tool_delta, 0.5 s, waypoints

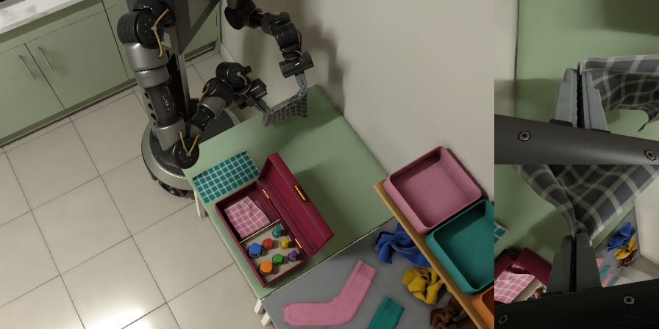R 118 1488 867, 61 76 -22, 79 -57 24, 3. L 259 1488 960, 38 76 -53, -92 23 -32, 3. Base. Camera 1753, 3 91 40, 100 -3 0

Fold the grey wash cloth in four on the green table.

R502497501503501485499 L498498501500500508497 B500500500
